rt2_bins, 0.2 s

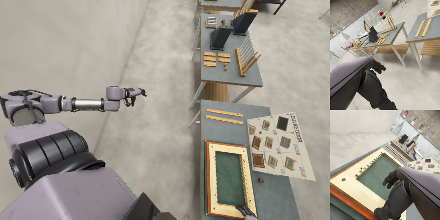R 267 -507 96, 0 -1 -100, 81 58 0, 62, tips 15 8 124, 24 85 125, 5 85 125, -14 85 122, -36 85 109. L 361 437 260, 0 0 -100, -100 0 0, 96, tips 15 12 123, 26 -105 124, 5 -106 125, -16 -106 122, -40 -102 103. Base. Camera 204 40 954, 30 27 -92, 67 -74 0

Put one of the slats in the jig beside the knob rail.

0 128 128 128 128 128 128 76 128 124 129 128 133 129 128 131 128 129 121 126 129 125 128 128 128 128 128 128 128 0 128 128 128 128 128 128 128 128 128 128 128 128 128 128 128 128 128 128
